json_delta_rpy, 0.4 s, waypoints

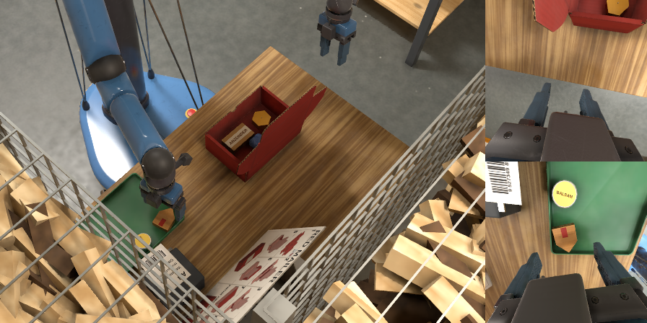R 511 -372 872, 0 0 -100, -98 -21 0, 88. L 559 242 970, 20 -18 -96, -98 2 -21, 50. Base. Camera 1129 -846 2503, -30 38 -87, 74 67 4

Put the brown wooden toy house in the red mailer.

{"right": {"position": {"x": 1.2, "y": -2.9, "z": -52.8}, "rotation": {"roll": 0.0, "pitch": 0.0, "yaw": 0.1}, "grip": 0.67}, "left": {"position": {"x": 0.2, "y": -0.3, "z": 0.0}}, "base": {"forward": 0.2, "left": -0.1, "turn_left": 0.0}}
